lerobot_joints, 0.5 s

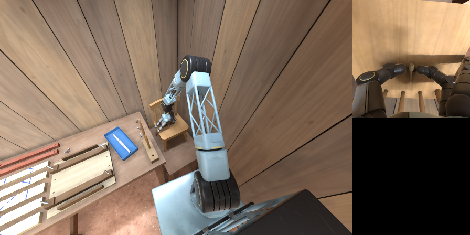R joints 15 54 17 101 -28 30 -79, 731 -31 258, 0 0 -100, -15 99 0, 23, tips 0 -25 158, 30 125 157, 0 22 160, -30 124 157. Torso joints 531. Camera 14 174 1162, 63 -25 -73, -37 -93 0
{"j1.pos": 15.3, "j2.pos": 53.6, "j3.pos": 17.0, "j4.pos": 100.5, "j5.pos": -28.3, "j6.pos": 29.9, "j7.pos": -78.9, "grip.pos": 15, "thumb_x.pos": 0.0, "thumb_y.pos": -24.5, "thumb_z.pos": 157.7, "index_x.pos": 30.3, "index_y.pos": 124.9, "index_z.pos": 156.8, "middle_x.pos": 0.0, "middle_y.pos": 22.1, "middle_z.pos": 159.5, "ring_x.pos": -30.3, "ring_y.pos": 124.4, "ring_z.pos": 157.3, "t1.pos": 530.9}

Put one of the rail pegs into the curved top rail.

{"j1.pos": 15.3, "j2.pos": 53.8, "j3.pos": 16.9, "j4.pos": 100.4, "j5.pos": -28.4, "j6.pos": 29.7, "j7.pos": -78.9, "grip.pos": 9, "thumb_x.pos": 0.0, "thumb_y.pos": -19.1, "thumb_z.pos": 158.3, "index_x.pos": 30.3, "index_y.pos": 125.3, "index_z.pos": 156.1, "middle_x.pos": 0.0, "middle_y.pos": 17.0, "middle_z.pos": 159.7, "ring_x.pos": -30.3, "ring_y.pos": 124.7, "ring_z.pos": 157.2, "t1.pos": 530.7}
